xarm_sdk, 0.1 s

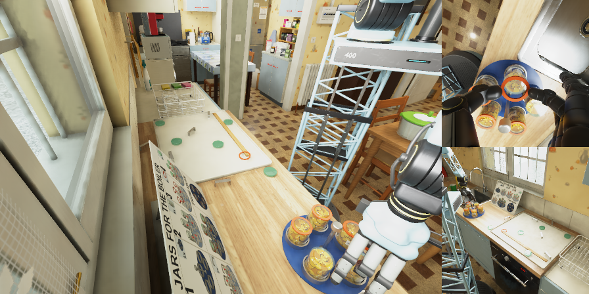R 743 66 106, 0 0 -100, 94 -33 0, 47, tips 0 -36 158, 30 96 176, 0 34 160, -30 95 176. Camera 1113 -154 589, -75 -34 -57, -43 90 2
arm.set_servo_cartesian([742.6, 65.6, 106.0, -179.8, 0.2, 70.5])
arm.set_gripper_position(260)
arm.move_thumb(0.0, -36.3, 158.2)
arm.move_index(30.3, 96.0, 176.1)
arm.move_middle(0.0, 33.7, 160.0)
arm.move_ring(-30.3, 95.2, 176.4)

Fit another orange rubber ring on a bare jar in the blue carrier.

arm.set_servo_cartesian([742.6, 65.2, 103.3, -179.9, 0.1, 70.4])
arm.set_gripper_position(179)
arm.move_thumb(0.0, -33.2, 157.3)
arm.move_index(30.3, 96.3, 176.0)
arm.move_middle(0.0, 27.6, 158.0)
arm.move_ring(-30.3, 96.0, 175.6)
